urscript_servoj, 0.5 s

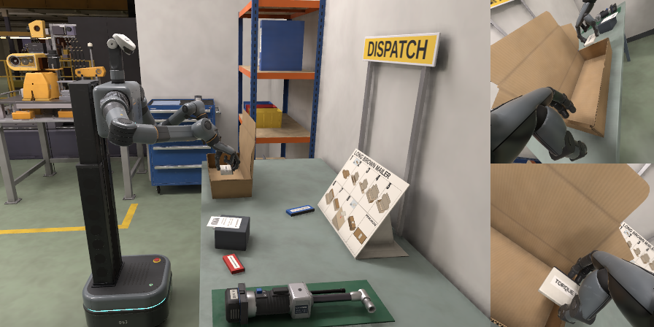R joints 26 78 -41 121 44 -56 57, 567 -279 993, 0 3 -100, 100 2 0, 51, tips 16 11 124, 26 78 125, 6 79 125, -13 42 56. L joints 9 28 -17 131 39 -88 -3, 485 137 997, 0 0 -100, -73 69 0, 57, tips 16 -10 124, 27 -84 125, 6 -84 125, -16 -84 121. Torso joints 727. Base. Camera 497 -1813 1522, 10 94 -31, 100 -10 1
servoj([0.4542, 1.3599, -0.7205, 2.1157, 0.7663, -0.9796, 0.9935]) # right
rq_move(119) # right
set_thumb([0.016, 0.011, 0.124]) # right
set_index([0.026, 0.078, 0.125]) # right
set_middle([0.006, 0.079, 0.125]) # right
set_ring([-0.013, 0.042, 0.056]) # right
servoj([0.1522, 0.4968, -0.2884, 2.2811, 0.6829, -1.5318, -0.0468]) # left
rq_move(103) # left
set_thumb([0.016, -0.010, 0.124]) # left
set_index([0.027, -0.084, 0.125]) # left
set_middle([0.006, -0.084, 0.125]) # left
set_ring([-0.016, -0.084, 0.121]) # left
set_torso([0.727])
set_base([0.000, 0.000, 0.0000])

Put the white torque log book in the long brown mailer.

servoj([0.5462, 1.2107, -0.7895, 2.0956, 0.6767, -1.0941, 1.0245]) # right
rq_move(158) # right
set_thumb([0.017, 0.026, 0.122]) # right
set_index([0.025, 0.071, 0.124]) # right
set_middle([0.006, 0.072, 0.124]) # right
rq_move(102) # left
set_thumb([0.017, -0.010, 0.124]) # left
set_base([0.000, 0.000, -0.0001])
